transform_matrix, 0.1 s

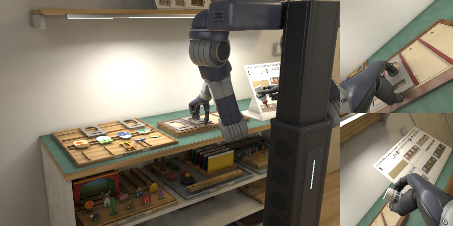R 346 -333 1001, 83 51 -22, 53 -85 0, 32, tips 15 20 124, 23 67 126, 6 68 125, -10 42 58, -21 41 53. L 444 -44 880, -5 0 -100, -100 0 5, 53, tips 14 -12 124, 23 -81 126, 6 -80 125, -10 -42 58, -21 -41 52. Base. Camera -711 851 1337, 82 -51 -28, -53 -85 -1
right matrix: 0.192 0.527 0.828 0.346 0.114 -0.850 0.515 -0.333 0.975 -0.004 -0.223 1.001; gripper: 0.032; thumb: 0.015 0.020 0.124; index: 0.023 0.067 0.126; middle: 0.006 0.068 0.125; ring: -0.010 0.042 0.058; little: -0.021 0.041 0.053
left matrix: -0.004 -0.999 -0.045 0.444 -1.000 0.004 -0.002 -0.044 0.002 0.045 -0.999 0.880; gripper: 0.053; thumb: 0.014 -0.012 0.124; index: 0.023 -0.081 0.126; middle: 0.006 -0.080 0.125; ring: -0.010 -0.042 0.058; little: -0.021 -0.041 0.052
base: 0.000 0.000 0.000

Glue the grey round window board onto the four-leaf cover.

right gripper: 0.017; thumb: 0.016 0.028 0.123; index: 0.023 0.064 0.125; middle: 0.006 0.064 0.124
left matrix: -0.008 -0.999 -0.045 0.443 -1.000 0.009 -0.001 -0.043 0.002 0.045 -0.999 0.879; gripper: 0.038; thumb: 0.015 -0.019 0.124; index: 0.024 -0.077 0.126; middle: 0.006 -0.077 0.125; ring: -0.011 -0.042 0.057; little: -0.021 -0.040 0.053
